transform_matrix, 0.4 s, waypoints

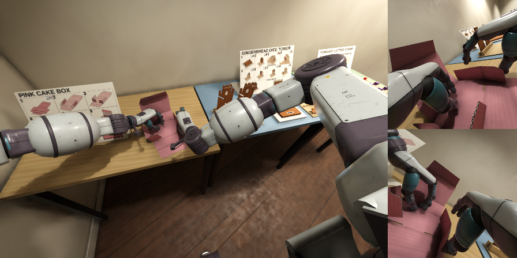R 680 -128 58, 56 -2 -83, 83 -3 56, 84, tips 21 5 153, 30 110 155, 6 111 154. L 742 -6 27, 13 -38 -92, -68 64 -36, 14, tips 21 -42 153, 30 -76 155, 6 -76 155. Base. Camera 148 -25 642, 62 -20 -76, -31 -95 0
right matrix: 0.041 0.829 0.557 0.680 0.999 -0.033 -0.024 -0.128 -0.002 0.558 -0.830 0.058; gripper: 0.084; thumb: 0.021 0.005 0.153; index: 0.030 0.110 0.155; middle: 0.006 0.111 0.154
left matrix: -0.720 -0.682 0.130 0.742 -0.672 0.637 -0.377 -0.006 0.174 -0.359 -0.917 0.027; gripper: 0.014; thumb: 0.021 -0.042 0.153; index: 0.030 -0.076 0.155; middle: 0.006 -0.076 0.155
base: 0.000 0.000 0.000

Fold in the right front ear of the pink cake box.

right matrix: 0.010 0.821 0.571 0.704 1.000 -0.008 -0.005 -0.094 0.001 0.571 -0.821 0.064; gripper: 0.086; thumb: 0.021 0.004 0.154; index: 0.030 0.111 0.154
left matrix: -0.717 -0.685 0.127 0.742 -0.674 0.635 -0.377 -0.005 0.177 -0.356 -0.918 0.016; gripper: 0.033; thumb: 0.019 -0.022 0.156; index: 0.030 -0.075 0.155
